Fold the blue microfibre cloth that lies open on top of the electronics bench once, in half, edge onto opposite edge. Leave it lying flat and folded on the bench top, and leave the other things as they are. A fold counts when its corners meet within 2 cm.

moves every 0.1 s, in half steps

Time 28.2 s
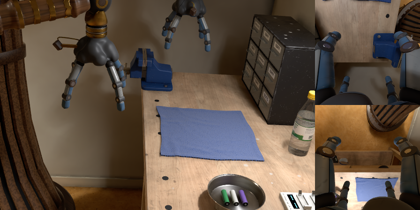C528 R464635525500600500567500575195t500390679i609500679m500609679r391500679e370571481 L538626638500600500433500425195t500610679i610500679m500390679r390500679e465560564

R496498500 L496498500
Le509488493
Le520472480
Le529462475
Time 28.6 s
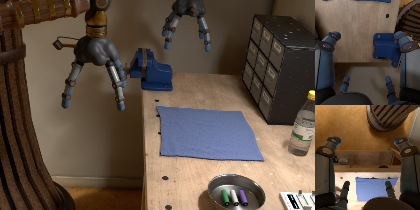C528 R464635525500600500567500575195t500390679i609500679m500609679r391500679e370571481 L538626638500600500433500426195t500610679i610500679m500390679r390500679e467557562

Le531460475
L498496500e530456477
Le530456479
Le530456479
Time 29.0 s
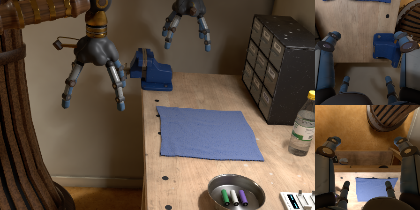C528 R464635525500600500567500575195t500390679i609500679m500609679r391500679e370571481 L538626638500600500433500426195t500610679i610500679m500390679r390500679e474548557

Le530454481
Le530452485
Rt500501500i499500500m500499500r501500500 Lt500499500i499500500m500501500r501500500e529454487
R500498504t500507500i494500500m500494500r506500500 L500498496t500493500i493500500m500507500r507500500e519468490
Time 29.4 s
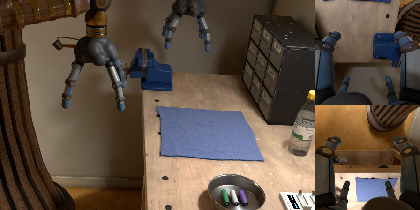C528 R464635525500600500567500575195t500391679i609500679m500609679r391500679e370571481 L538626638500600500433500425195t500609679i609500679m500391679r391500679e480537554

R505496509t500512500i488500500m500488500r512500500 L503498490t500488500i488500500m500512500r512500500e507484493
R515494515t500511500i489500500m500489500r511500500 L512496481t500489500i489500500m500511500r511500500
R524494524t500508500i489500500m500489500r511500500 L521498472t500492500i489500500m500511500r511500500
R531490533t500505500i489500500m500489500r511500500 L528498465t500495500i489500500m500511500r511500500
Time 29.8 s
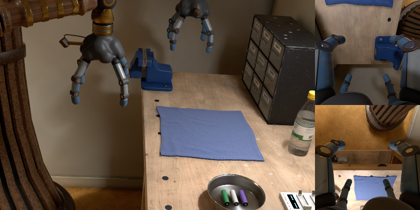C528 R468634528500600500567500575172t500404679i596500679m500596679r404500679e375570482 L541626634500600500433500425173t500596679i596500679m500404679r404500679e481535552

R536490540t500505500i489500500m500489500r511500500 L532498459t500495500i489500500m500511500r511500500
R540488540500502498500t500506500i489500500m500489500r511500500 L535498455t500494500i489500500m500511500r511500500
R540486540t500507500i489500500m500489500r511500500 L533498455t500493500i489500500m500511500r511500500e503484490
R538488540t500508500i489500500m500489500r511500500 L533496455500502498500t500492500i489500500m500511500r511500500e503484490
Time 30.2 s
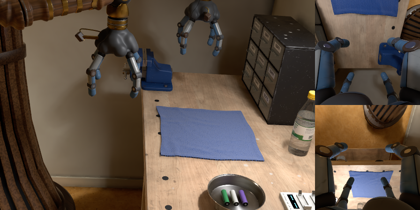C528 R479632538499600500567501574148t500412679i580500679m500580679r420500679e387566487 L550626623500600500433500425149t500588679i581500679m500419679r419500679e481532550

R538488540t500508500i489500500m500489500r511500500 L535496455t500492500i489500500m500511500r511500500e503488494
R538488540t500509500i489500500m500489500r511500500 L535498455t500491500i488500500m500512500r512500500e504490496
R538486540t500509500i489500500m500489500r511500500 L534498457t500491500i488500500m500512500r512500500
R538488542t500509500i488500500m500488500r512500500 L532498457t500491500i488500500m500512500r512500500
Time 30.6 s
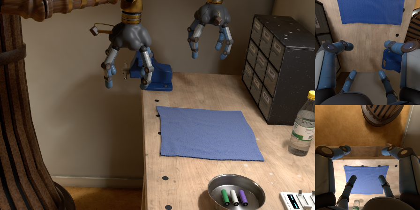C528 R488630547499600500567501574124t500424679i567500679m500567679r433500679e398561492 L559626613500600500433500426124t500577679i567500679m500433679r433500679e481530548

R540488540t500509500i488500500m500488500r512500500 L533496455t500491500i488500500m500512500r512500500
R540488540500502498500t500510500i488500500m500488500r512500500 L535496455t500490500i488500500m500512500r512500500
R538488540t500511500i487500500m500487500r513500500 L535498455t500488500i488500500m500512500r512500500e514486503
R538490542t500512500i487500500m500487500r513500500 L535498455t500488500i487500500m500513500r513500500e522474504
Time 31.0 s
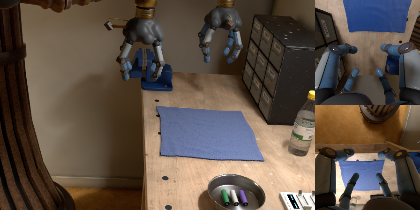C528 R498628556499600499568501573097t500436679i553500679m500553679r447500679e408555500 L567626603500600500433500426096t500563679i553500679m500447679r447500679e483527548

R540490542t500512500i487500500m500487500r513500500 L535498455t500488500i487500500m500513500r513500500e522476504
R540492540t500513500i487500500m500487500r513500500 L533498455500502500500t500487500i487500500m500513500r513500500e517488508
R538494540t500513499i487500499m500487499r513500499 L533498455t500487500i487500500m500513500r513500500e515494512
R538494540t500513499i486500499m500486499r514500499 L535496455t500487500i487500500m500513500r513500500
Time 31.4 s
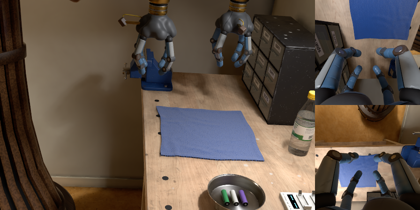C528 R508627566499600500568501573065t500453679i537500679m500537679r463500679e418548510 L576626593499600501432500426065t500547679i537500679m500463679r463500679e486523549

R538496542t500513500i494500500m500494500r506500500 L535496455t500487500i494500500m500506500r506500500
R540496542t500512500i495500500m500495500r505500500 L533498455t500487499i493500499m500506499r506500499
R540498540t500512500i496500500m500496500r504500500 L532498457t500487499m500504499r504500499
R535500536500502498500t500503498i492500497m500492497r508500497 L528502463t500496498i489500496m500511496r511500496
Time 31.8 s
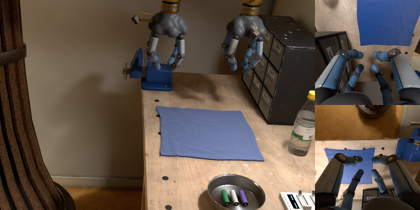C528 R516627574499600500568501573045t500466679i531500679m500531679r469500679e426540523 L583626585499600501432500426044t500533679i530500679m500469679r469500679e489523551

R527504529t500501500i499500500m500499500r501500500 L523506468t500501500i499500500m500501500r501500500e520498522
R514508517t500503500i500500501m500500501r500500501 L514510479t500500501i500500501m500500501r499500500e518500522
R501510506t500511496i486500494m500486494r514500494 L503510492t500489496i488500494m500512494r512500494
R496508500t500500501i500500501m500500501r500500501 L494506497t500500501i502500501m500499501r499500501
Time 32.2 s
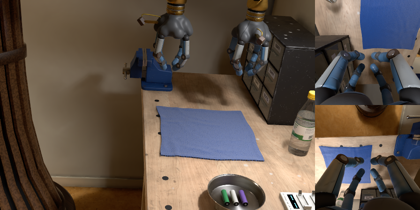C528 R521629579499600500569501573028t500474676i522500676m500522676r478500676e429536532 L587629580499600500432500426028t500526677i521500676m500478676r478500675e491523554

Rt500499501i503500501m500503501r497500501 Lt500501501i502500501m500498501
Rt500497503i508500503m500508503r492500503 Lt500503503i509500504m500492504r492500504
R494498499 Li504500501
Rt500501500
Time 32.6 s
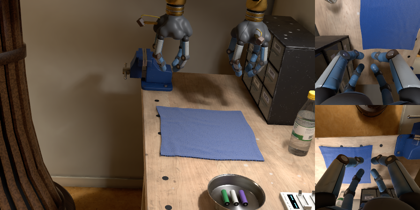C528 R521629578500600500569500573038t500471679i528500679m500528679r472500679e429536532 L587629580500600500432500426038t500529679i528500679m500472679r472500679e491523554

Lm500499500
R494496499
R492494499 L494494501
hold
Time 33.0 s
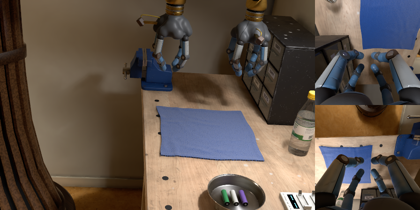C528 R521629578500600500569500573037t500472679i529500679m500529679r471500679e429537532 L587629580500600500432500426038t500529679i529500679m500471679r471500679e491523554

hold
hold
hold
R494498499
R494504499e506496505 L496504502e507508509
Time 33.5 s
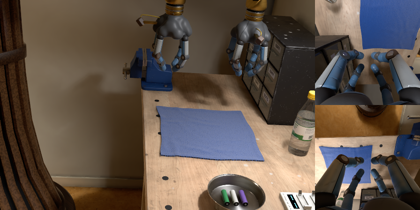C528 R520629578500600500569500573037t500472679i529500679m500529679r471500679e429537531 L587629580500600500432500426038t500529679i529500679m500471679r471500679e491523554

R494516499e508508505 L496516500e507520509
R496528500e505524509 L496528500e507534509
R496538500e503534512 L496538500e505544509
R496548500e503536514 L496546500e507550513
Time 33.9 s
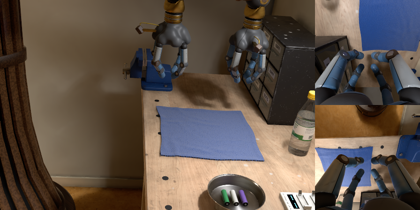C528 R520637578500600500569500573037t500472679i529500679m500529679r471500679e429543531 L587637580500600500432500426038t500529679i529500679m500471679r471500679e491530554

R496550500e502536516 L496548500e507550513
R496544500e503536514 L496546502e507548513
R494540499e503536510 L496540500e507544511
R494538499e503534508 L496536500e507542509
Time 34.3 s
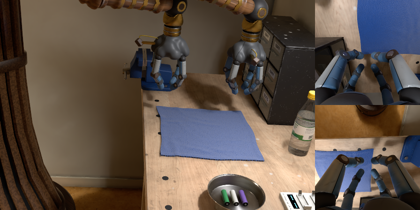C528 R520648578500600500569500573037t500472679i529500679m500529679r471500679e429552532 L587648580500600500432500426038t500529679i529500679m500471679r471500679e491540554

R496540498e503534510 L496538500e507544511
R496538498e503534510 L496540500e507544511
R496536500e503534508 L498536500e507542509
R496538500e503536508 L498536500e507544509
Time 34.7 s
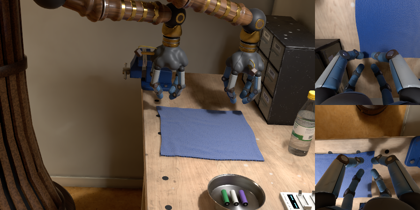C528 R520656578500600500569500573037t500472679i529500679m500529679r471500679e429562532 L587656580500600500432500426038t500529679i529500679m500471679r471500679e491549554

R496540500e503538510 L496540502e505546509
R494540499e503538508 L496540502e505546509
R494534499e504536504 L496532500e505542507
R496522500e504528504 L496520500e506532505
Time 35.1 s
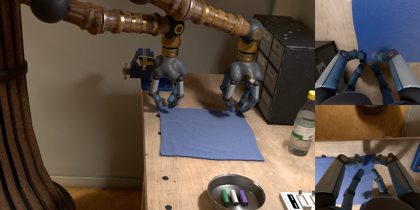C528 R520666578500600500569500573037t500472679i529500679m500529679r471500679e429572531 L587666580500600500432500426038t500529679i529500679m500471679r471500679e491559554

L496508500
R496498500
hold
hold
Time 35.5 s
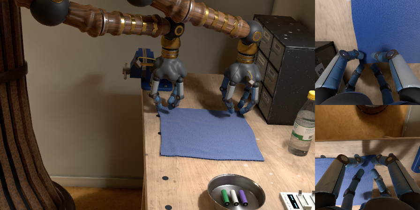C528 R520667578500600500569500573037t500472679i529500679m500529679r471500679e429574531 L586666580500600500432500426038t500529679i529500679m500471679r471500679e491560554

hold
L498498500
Le513486507
Le522464504
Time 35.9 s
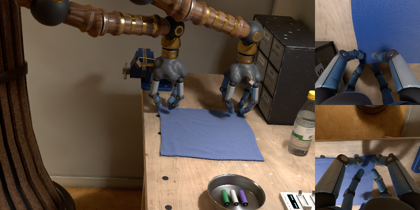C528 R520667578500600500569500573037t500472679i529500679m500529679r471500679e429574531 L587667580500600500432500427038t500529679i529500679m500471679r471500679e492559554

Le529454507
Le531454511
Le529456513
Le530458517
